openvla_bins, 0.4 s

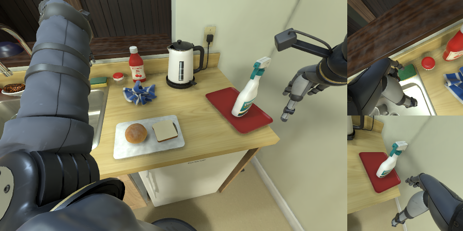R 309 -32 379, 0 69 73, 55 -61 58, 96, tips 15 -12 123, 21 106 124, 4 106 125, -13 107 122, -28 104 102. L -408 -268 695, 21 80 56, 30 50 -82, 60, tips 15 4 124, 16 -98 125, 6 -44 74, -10 -40 66, -22 -39 60. Camera 496, 0 -69 -73

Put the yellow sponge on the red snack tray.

128 128 128 128 128 128 255 128 128 128 128 128 128 128 128 128 128 128 128 128 128 128 93 139 186 175 136 140 157 128 128 128 128 128 128 128 128 128 128 128 128 128 128 128
